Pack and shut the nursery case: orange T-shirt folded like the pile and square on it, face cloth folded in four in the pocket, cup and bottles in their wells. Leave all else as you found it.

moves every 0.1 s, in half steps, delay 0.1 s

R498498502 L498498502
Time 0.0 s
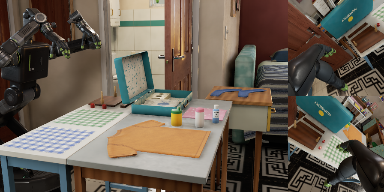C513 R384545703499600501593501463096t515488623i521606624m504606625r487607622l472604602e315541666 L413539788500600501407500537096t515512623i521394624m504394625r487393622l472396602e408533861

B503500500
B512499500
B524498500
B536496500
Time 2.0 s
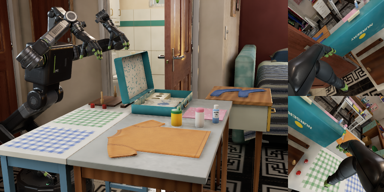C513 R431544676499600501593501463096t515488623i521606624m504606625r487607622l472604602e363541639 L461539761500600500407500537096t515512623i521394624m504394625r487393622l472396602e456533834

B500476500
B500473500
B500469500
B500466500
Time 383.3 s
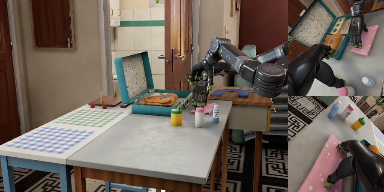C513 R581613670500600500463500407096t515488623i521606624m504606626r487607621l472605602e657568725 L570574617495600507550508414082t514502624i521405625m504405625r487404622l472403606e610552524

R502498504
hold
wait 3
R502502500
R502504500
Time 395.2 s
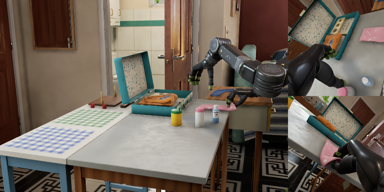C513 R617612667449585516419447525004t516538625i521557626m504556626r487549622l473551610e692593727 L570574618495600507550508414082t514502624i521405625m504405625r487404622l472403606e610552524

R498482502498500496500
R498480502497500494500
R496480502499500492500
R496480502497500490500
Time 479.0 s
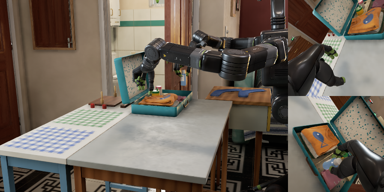C513 R555572697502600500401502487023t515526625i524563625m506564626r490543556l478541551e633537757 L503572591495599509544511411067t515494624i523412626m506412625r490460566l479461559e580538525

R473502580500522500500e517502510
R471504578500520500500e511500507
R470504576500518500500
R472504572502516502500
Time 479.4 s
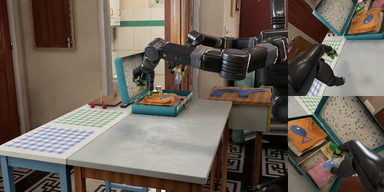C513 R548573713502600500400502502023t515526625i524563625m506564626r490543556l478541551e636537759 L503573591495599509544511411067t515494624i523412626m506412625r490460566l479461559e579538525

R469496566500516502500
R467498562500514502500t499514496
R464500558500512500500
R460508557502510500500
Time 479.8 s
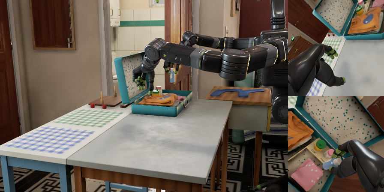C513 R541573726501600500401501512023t514526625i524563625m506564626r490543556l478541551e635537758 L503573591495599509544511411067t515494624i523412626m506412625r490460566l479461559e580538525

R458514555500510502500
R458524551500508502500
R461528547500506502500
R472532533502504500500
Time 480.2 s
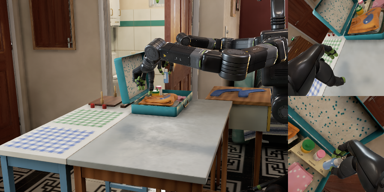C513 R532577736502600499402502518023t514526624i524563625m506564626r490543556l478541551e631539755 L503573591495599509544511411067t515494624i523412626m506412625r490460566l479461559e580538525

R480532520e487508489
R491536509500502502500e493510495
R496540504
R500546502
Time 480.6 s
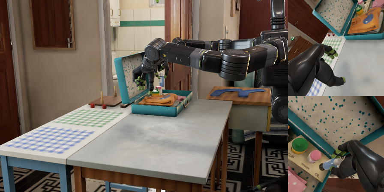C513 R528585740501600500402501520023t514526624i524563625m506564626r490543556l478541551e629542754 L503573591495599509544511411067t515494624i523412626m506412625r490460566l479461559e580538525

R498544502t502514497i499495499
R500530502
hold
hold
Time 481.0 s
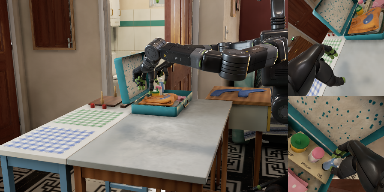C513 R528592741501600500402501520023t515526624i524563626m506564626r490543556l478541551e629545753 L503573591495599509544511411067t515494624i523412626m506412625r490460566l479461559e580538525

hold
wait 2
R502500502
R502500504
R503502506
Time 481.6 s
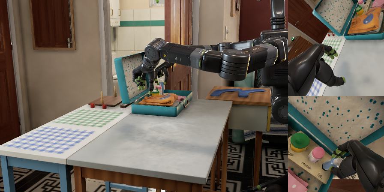C513 R528592741501600500402501520023t515526625i524563626m506564626r490543556l478541551e629545753 L503573591495599509544511411067t515494624i523412626m506412625r490460566l479461559e580538525

R505502506
R504506504
R502506502
R500506502
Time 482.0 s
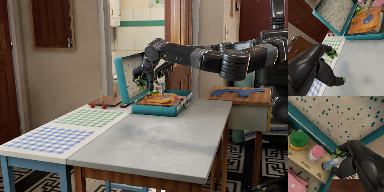C513 R528594742501600500402501520023t515526625i524563626m506564626r490543556l478541551e629546753 L503573591495599509544511411067t515494624i523412626m506412625r490460566l479461559e580538525

R500504500
R502506500
R502506500
R504508500
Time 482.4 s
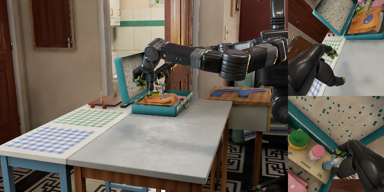C513 R528595741501600500402501520023t515526625i524563626m506564626r490543556l478541551e629546753 L503573591495599509544511411067t515494624i523412626m506412625r490460566l479461559e580538525

R504508500
R504512502
R502512502
R502510502
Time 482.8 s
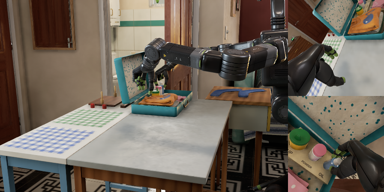C513 R528598742501600500402501520023t515526625i524563626m506564626r490543556l478541551e630548753 L503573591495599509544511411067t515494624i523412626m506412625r490460566l479461559e580538525

R500508502
R502508502
R502508502
R502506502
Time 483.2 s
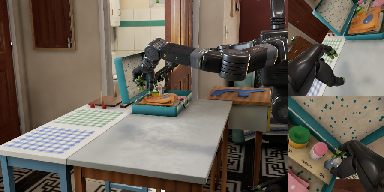C513 R528600742501600500402501520023t515526625i524563626m506564626r490543556l478541551e629549753 L503573591495599509544511411067t515494624i523412626m506412625r490460566l479461559e580538525

R502506502
R502504500t500514496m500492496
R502498502
R502498502
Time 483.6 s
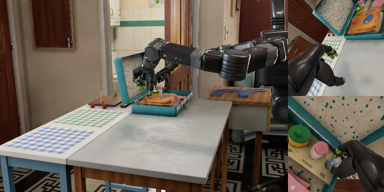C513 R528601742501600500402501520023t515526624i524563626m506564626r490543556l478541551e629549753 L503573591495599509544511411067t515494624i523412626m506412625r490460566l479461559e580538525

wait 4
Rt500513497
Rt500506499i500498499m500496499
Rt500499500i500501500m500501500
hold
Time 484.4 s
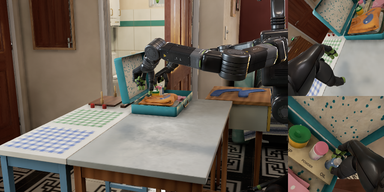C513 R528601742501600500402501520026t515524624i524565626m506566626r490543556l478541551e629549753 L503573591495599509544511411067t515494624i523412626m506412625r490460566l479461559e580538525

Rt500499500i500502500m500502500
Rt500499500
Rt500500499
Rt500495500i500507500m500506500r500499501l500499501
Rt500494500i500509500m500508500r500497503l500499504
Rr500498506l500499503
Rt500498500r500499504l501499506
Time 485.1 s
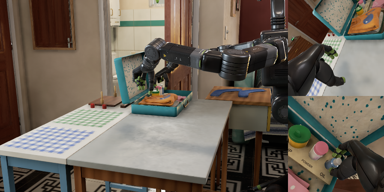C513 R528601742501600500402501520038t515519624i524572625m506572626r490541558l478540553e629549753 L503573591495599509544511411067t515494624i523412626m506412625r490460566l479461559e580538525

Rt500501500r500500503
Rr500500502l501499504
R502496500r500500502l500500502
Rr500500502l500500501
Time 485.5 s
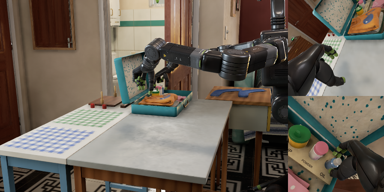C513 R528601742501600500402501520040t515519624i524574625m506574626r490540563l479539559e629549753 L503573591495599509544511411067t515494624i523412626m506412625r490460566l479461559e580538525

R502488500r500500502l500500501
R502476500r500500502
R500466502r500500502
R500462502
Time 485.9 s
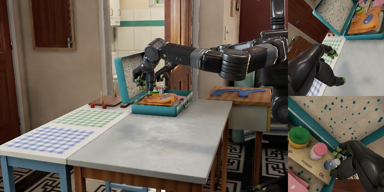C513 R528598742501600500402501520040t515520624i524574625m506574626r490540565l478539560e629548753 L503573591495599509544511411067t515494624i523412626m506412625r490460566l479461559e580538525

R502456500
R506452497
R507460495
hold
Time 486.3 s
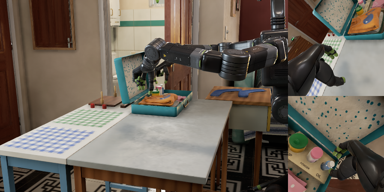C513 R528589741501600500402501520040t515520624i524574625m506574626r490540566l479539560e629544754 L503573591495599509544511411067t515494624i523412626m506412625r490460566l479461559e580538525

R502494500
hold
hold
R507482493
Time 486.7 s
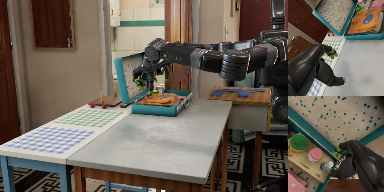C513 R528588741501600500402501520040t515520624i524574625m506574626r490540566l479539560e629544754 L503573591495599509544511411067t515494624i523412626m506412625r490460566l479461559e580538525

R511464487500502502500t500499500
R514448480500502504500
R513444476500502504500t500498500i500502500m501502499
R511440473500504504500e500472504
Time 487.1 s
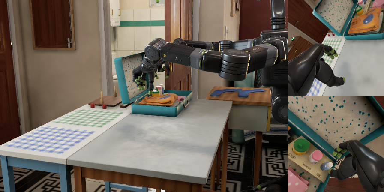C513 R530580737499600500402499521041t515519624i524575625m506575626r490540566l479539560e630541755 L503573591495599509544511411067t515494624i523412626m506412625r490460566l479461559e580538525

R509438471501504506500t500498500
R506436467501504506500i500502500m500502500
R502434464501504506500t500497500i500502500m500502500
R497430456503506508500t501497500i500503500m500503500
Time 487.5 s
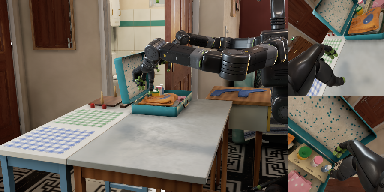C513 R531567731495600501403495524046t514517624i524577625m507577625r490540566l479539560e629536755 L503573591495599509544511411067t515494624i523412626m506412625r490460566l479461559e580539525

R495430452503506508500
R492430449503506510500t500496500i500504500m500504500
R490434449503506510500t500498500i500502500m500502500
R488436447503506510500t500496500i500504500m500504500e469464473
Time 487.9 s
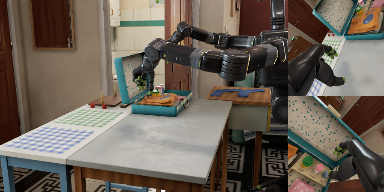C513 R529555722489599503405489528052t515513624i524580625m507581625r490540566l479539560e626532752 L503573591495599509544511411067t515494624i523412626m506412625r490460566l479461559e580539525

R486440449501506508500t500498500i500502500m500502500
R483444456501504508500t500497500i500503500m500503500
R478448462503504508500t500498500
R474452469503504508500t500498500i500502500m500502500
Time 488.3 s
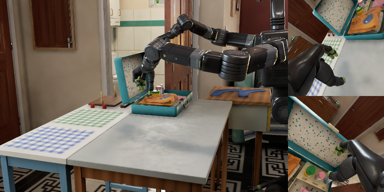C513 R524543711483598506407482531059t515510624i524584625m507584625r490540566l479539560e618524745 L503573591495599509544511411067t515494624i523412626m506412625r490460566l479461559e579539525

R473456471503504508500t500498500
R475462475503504506500
R479466478503502506500
R489480489
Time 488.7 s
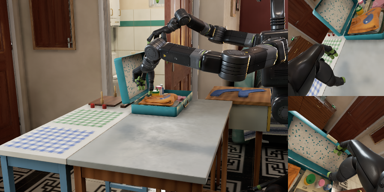C513 R518535706480598508408478533062t515508624i524585625m507585625r490540566l479539560e613520738 L503573591495599509544511411067t515494624i523412626m506412625r490460566l479461559e579539525

R498492498
R502498502
hold
hold
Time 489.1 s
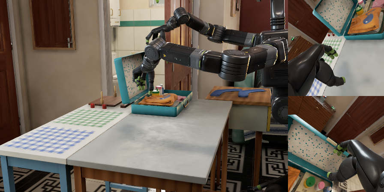C513 R518534705479597508408477533062t515508624i524585625m507585625r490540566l479539560e612519737 L503573591495599509544511411067t515494624i523412626m506412625r490460566l479461559e579539525

R492498501
R482496502
R476498503
R476498503
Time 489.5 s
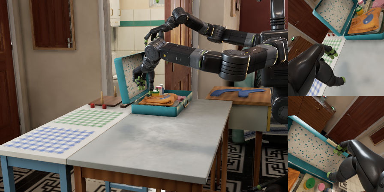C513 R514534705479597508408478533062t515508624i524585625m507585625r490540566l479539560e610519735 L503573591495599509544511411067t515494624i523412626m506412625r490460566l479461559e579539525

R476498501500500502500
R474498501
R470500503
R466500506498502502500
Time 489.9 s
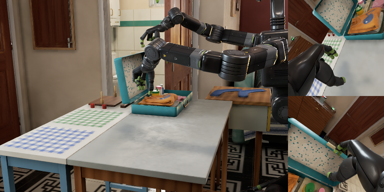C513 R508534705479597508408477533062t515508624i524585625m507585625r490540566l479539560e607519731 L503573591495599509544511411067t515494624i523412626m506412625r490460566l479461559e579539525

R466500506498502504500e485494474
R466498506500500504500
R469498508
R468500506
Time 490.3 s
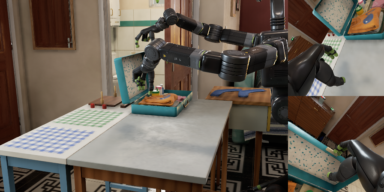C513 R501535706477597508409476533062t515508624i524585625m507585625r490540566l479539560e604518725 L503573591495599509544511411067t515494624i523412626m506412625r490460566l479461559e579539525

R469504510500500504500
R469504512
R471508513
R473512513500500504500
